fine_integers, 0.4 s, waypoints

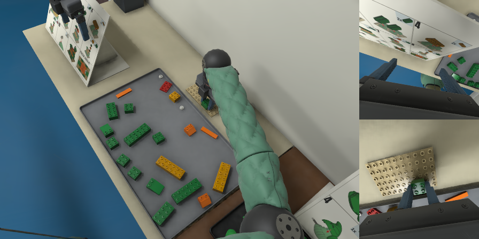R 888 21 808, 0 0 -100, -14 -99 0, 30. L 670 465 997, 0 0 -100, 0 -100 0, 110. Camera 383 -284 1594, 41 35 -84, 71 -70 5
88815,2148,80754,31320,-2204,58,3034,67032,46533,99689,31402,-1,-26,11000

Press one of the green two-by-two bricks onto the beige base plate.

88818,2167,79702,31315,-2211,43,0,67041,46537,99666,31413,-2,-18,11000
